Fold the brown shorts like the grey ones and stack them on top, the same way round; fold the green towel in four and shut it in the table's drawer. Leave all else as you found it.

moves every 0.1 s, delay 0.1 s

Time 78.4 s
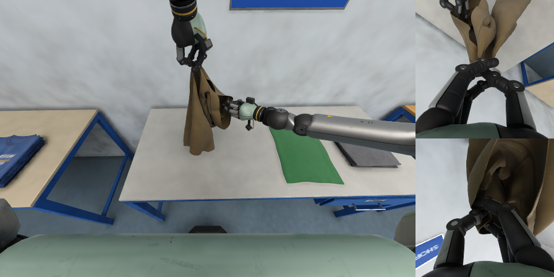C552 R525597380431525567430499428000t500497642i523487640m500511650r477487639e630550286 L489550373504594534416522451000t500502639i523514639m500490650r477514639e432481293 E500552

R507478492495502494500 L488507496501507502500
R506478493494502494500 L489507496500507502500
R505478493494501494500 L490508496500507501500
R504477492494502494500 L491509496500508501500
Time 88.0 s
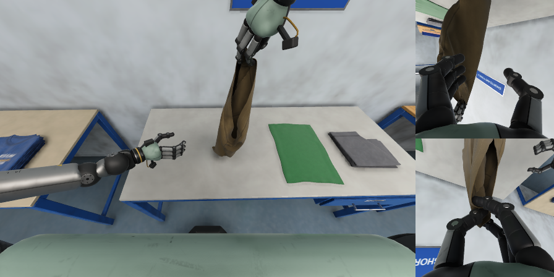C552 R529540360478591536415500447000t500498642i523487640m500511650r477488640e600487285 L467620341576523560438503578073t500546645i523456647m500455647r477455647e361559265 E500552

L505514491506503497500e505517506
L503508494
hold
hold
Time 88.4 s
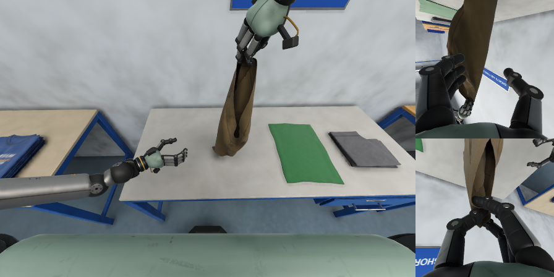C552 R529540360478591536415500447000t500498642i523487640m500511650r477488640e600487285 L469625338579517559440500580073t500546645i523456647m500455647r477455647e362564266 E500552

hold
hold
hold
hold
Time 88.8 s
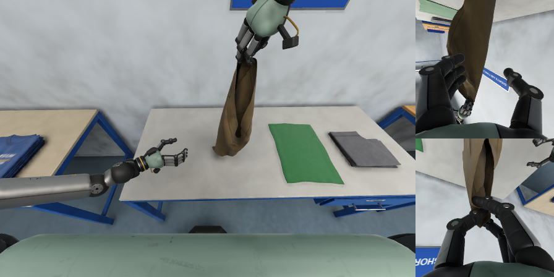C552 R529540360478591536415500447000t500498642i523487640m500511650r477488640e600487285 L469625339579517559440500580073t500546645i523456647m500455647r477455647e362564266 E500552

hold
hold
L502499499
hold
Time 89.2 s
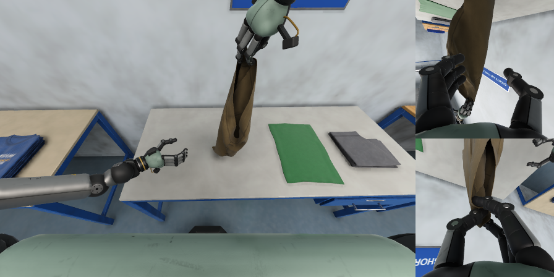C552 R529540360478591536415500447000t500498642i523487640m500511650r477488640e600487285 L469625339579517559440500580073t500546645i523456647m500455647r477455647e362564266 E500552

hold
L501499499
hold
hold
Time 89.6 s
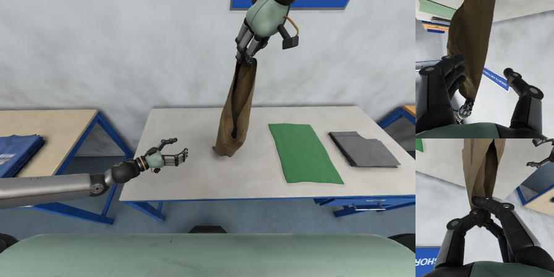C552 R529540360478591536415500447000t500498642i523487640m500511650r477488640e600487285 L469625339579517559440500580073t500546645i523456647m500455647r477455647e362564266 E500552

hold
hold
hold
L507494497499500503500i500501500m500501500r500501500
L514490494498501507500t500496500i500505500m500505500r500505500
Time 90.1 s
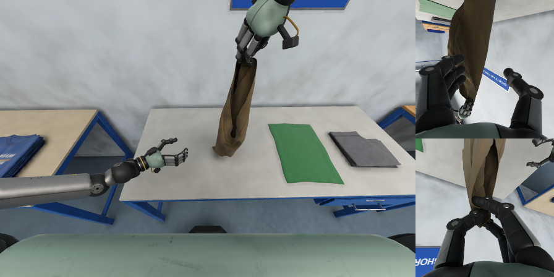C552 R529540360478591536415500447000t500498642i523487640m500511650r477488640e600487285 L469625339579518559440500580073t500546645i523456647m500455647r477455647e362563266 E500552

L520486492497501510500
L523484490496501511500i500505500m500505500r500505500
L526482489496501513500t500496500i500503500m500504500r500504500
L528481489496501514500m500502500r500502500
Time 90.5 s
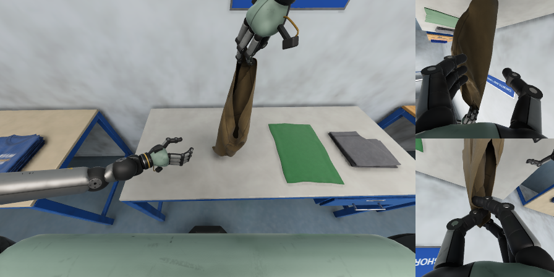C552 R529540360478591536415500447000t500498642i523487640m500511650r477488640e600487285 L478619335576532557441495581065t500543645i523461647m500460647r477460647e362559269 E500552

L529480488495501514500t500488498i500506499m500506499r500506499
L530479488495501515500t500498500i500501500m500501500r500501500
L530480488495502515500e526470549
L529482488495502514500e534465554
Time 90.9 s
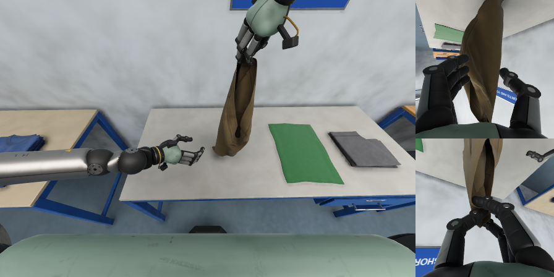C552 R529540360478591536415500447000t500498642i523487640m500511650r477488640e600487285 L491611330568551553445488583055t500537645i523464646m500464646r477464646e370550284 E500552

L523488489496501511500t500502500e530492541
L514491493497500508500e522525524
L506493496498500505500e515530514
L505493497498500505500e519513518
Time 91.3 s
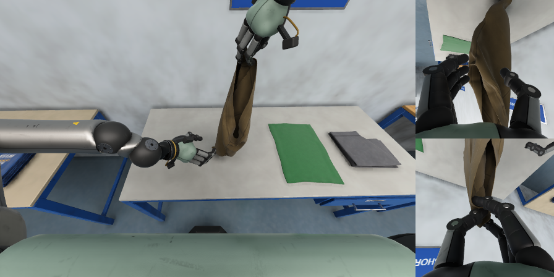C552 R528540360478591536415500447000t500498642i523487640m500511650r477488640e599487284 L498606327560563549448485584059t500539645i523463647m500463647r477463647e379555296 E500552

L508493495498500505500e523497523
L513491495498500506500e531483528
L514491494498500507500e534477528
L509494496499500505500
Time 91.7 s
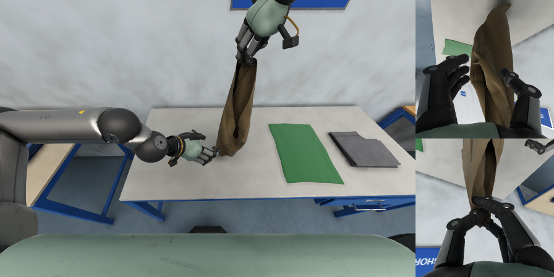C552 R529539360478591536415500447000t500498642i523487640m500511650r477488640e600486285 L503603326556569547450483585059t500539645i523463647m500463647r477463647e392549307 E500552

hold
L499500498
hold
hold
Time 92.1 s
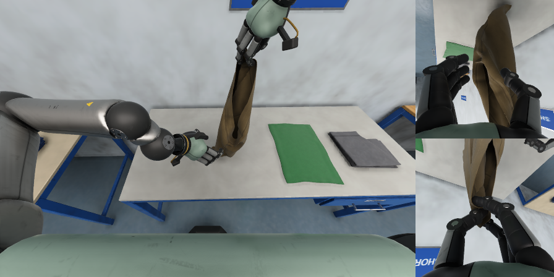C552 R529540360478591536415500447000t500498642i523487640m500511650r477488640e600487285 L504603325553571547450482585059t500539645i523463647m500463647r477463647e393548309 E500552

hold
hold
hold
hold
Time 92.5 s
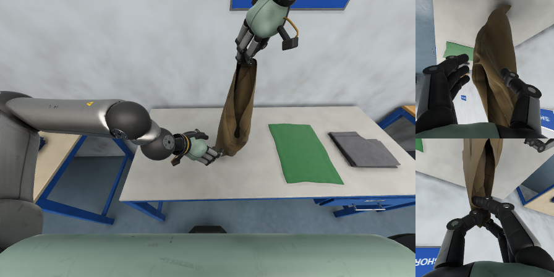C552 R529540360478591536415500447000t500498642i523487640m500511650r477488640e600487285 L504603325553571546450482585059t500539645i523463647m500463647r477463647e393548308 E500552

hold
hold
hold
hold
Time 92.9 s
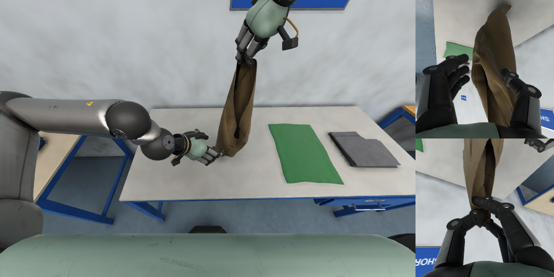C552 R529540360478591536415500447000t500498642i523487640m500511650r477488640e600487285 L504603325553571547450482585059t500539645i523463647m500463647r477463647e393548309 E500552

hold
hold
hold
hold
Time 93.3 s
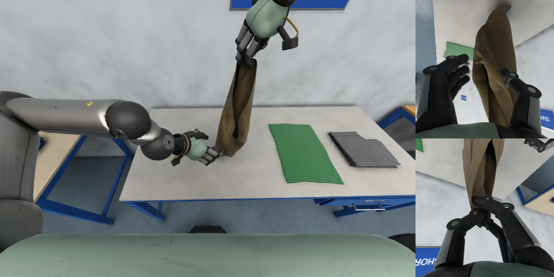C552 R529540360478591536415500447000t500498642i523487640m500511650r477488640e600487285 L504603325553571546450482585059t500539645i523463647m500463647r477463647e393548308 E500552

hold
hold
hold
hold
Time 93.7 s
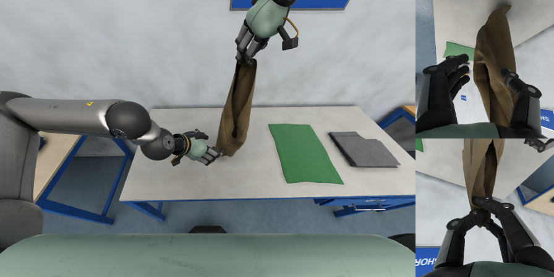C552 R529540360478591536415500447000t500498642i523487640m500511650r477488640e600487285 L504603325553571547450482585059t500539645i523463647m500463647r477463647e393548308 E500552

hold
hold
hold
hold
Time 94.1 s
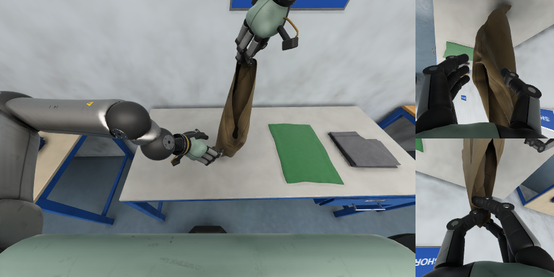C552 R529540360478591536415500447000t500498642i523487640m500511650r477488640e600487285 L504603325553571546450482585059t500539645i523463647m500463647r477463647e393548308 E500552

hold
hold
hold
hold
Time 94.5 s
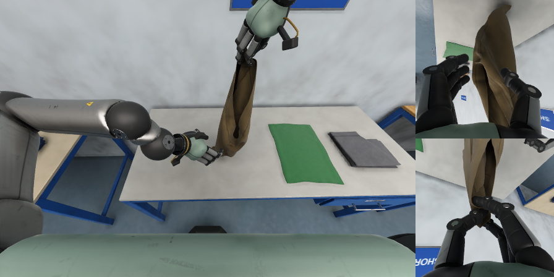C552 R529540360478591536415500447000t500498642i523487640m500511650r477488640e600487285 L504603325553571547450482585059t500539645i523463647m500463647r477463647e393548308 E500552

hold
hold
hold
hold
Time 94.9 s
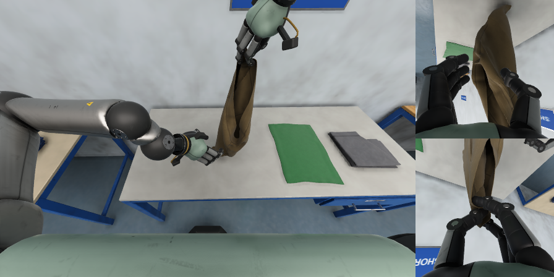C552 R529540360478591536415500447000t500498642i523487640m500511650r477488640e600487285 L504603325553571546450482585059t500539645i523463647m500463647r477463647e393548308 E500552

hold
hold
hold
hold
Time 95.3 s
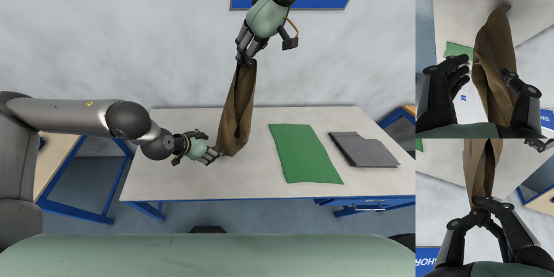C552 R529540360478591536415500447000t500498642i523487640m500511650r477488640e600487285 L504603325553571547450482585059t500539645i523463647m500463647r477463647e393548308 E500552

hold
hold
hold
hold
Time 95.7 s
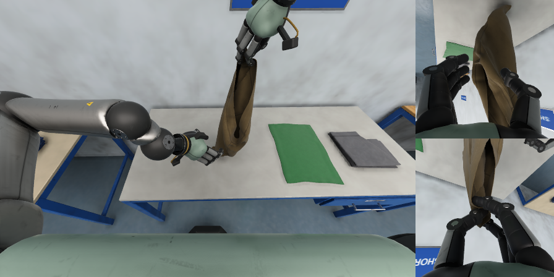C552 R529540360478591536415500447000t500498642i523487640m500511650r477488640e600487285 L504603325553571546450482585059t500539645i523463647m500463647r477463647e393548308 E500552

hold
hold
hold
hold
hold
